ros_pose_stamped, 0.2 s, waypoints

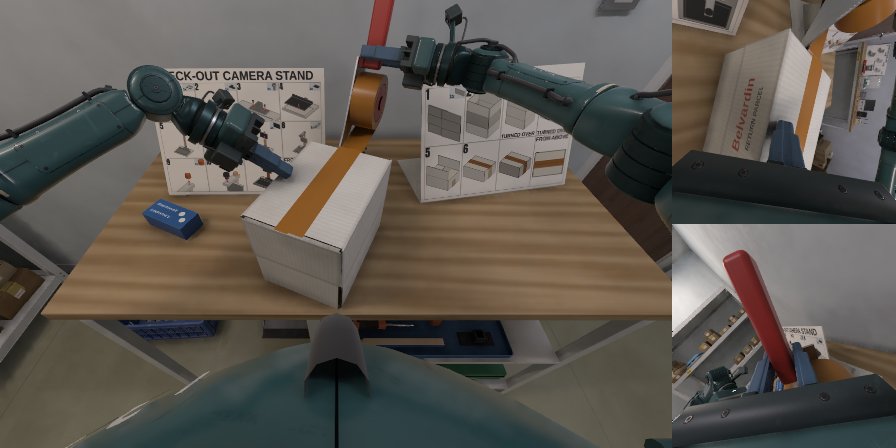R 712 -64 1175, 39 92 0, 79 -34 -51, 25. L 510 92 1054, 6 -76 -65, -27 -64 72, 0. Base. Head 0 48. Camera 108 0 1358, 67 0 -74, 0 -100 0
right_pose: {position: {x: 0.7116, y: -0.0639, z: 1.1755}, orientation: {x: -0.673, y: -0.221, z: -0.465, w: 0.531}}
right_gripper: {position: 0.0246}
left_pose: {position: {x: 0.5098, y: 0.0923, z: 1.0536}, orientation: {x: 0.902, y: -0.113, z: 0.083, w: 0.409}}
left_gripper: {position: 0.0000}
base: {forward: 0.0000, left: 0.0000, turn_left: 0.000}
head: {pan: 0.002, tilt: 0.839}

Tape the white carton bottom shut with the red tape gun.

right_pose: {position: {x: 0.7099, y: -0.0624, z: 1.1823}, orientation: {x: -0.675, y: -0.215, z: -0.458, w: 0.537}}
right_gripper: {position: 0.0002}
left_pose: {position: {x: 0.5106, y: 0.0922, z: 1.0494}, orientation: {x: 0.905, y: -0.112, z: 0.082, w: 0.402}}
base: {forward: 0.0001, left: 0.0003, turn_left: 0.000}
